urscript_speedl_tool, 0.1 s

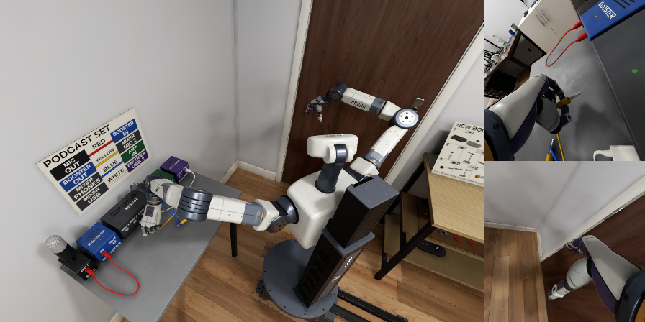R 426 707 1164, 0 100 0, -45 0 89, 96, tips 15 -12 123, 21 106 124, 4 106 125, -13 107 122, -28 104 102. L -392 902 533, 2 100 0, 19 0 98, 1, tips 17 -35 106, 19 -58 107, 7 -45 63, -10 -43 56, -22 -42 51. Base. Camera 939, 0 68 74, 100 0 0

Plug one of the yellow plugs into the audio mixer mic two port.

speedl(in_tool([0.000, 0.000, 0.000, 0.00, 0.00, 0.00]), a=5) # right
rq_move(0) # right
set_thumb([0.000, 0.000, 0.000]) # right
set_index([0.000, 0.000, 0.000]) # right
set_middle([0.000, 0.000, 0.000]) # right
set_ring([0.000, 0.000, 0.000]) # right
set_little([0.000, 0.000, 0.000]) # right
speedl(in_tool([0.052, -0.028, 0.003, -0.02, -0.01, 0.62]), a=5) # left
rq_move(255) # left
set_thumb([0.000, 0.000, 0.000]) # left
set_index([0.000, 0.000, 0.000]) # left
set_middle([0.000, 0.000, 0.000]) # left
set_ring([0.000, 0.000, 0.000]) # left
set_little([0.000, 0.000, 0.000]) # left
set_base([0.000, 0.000, 0.00])
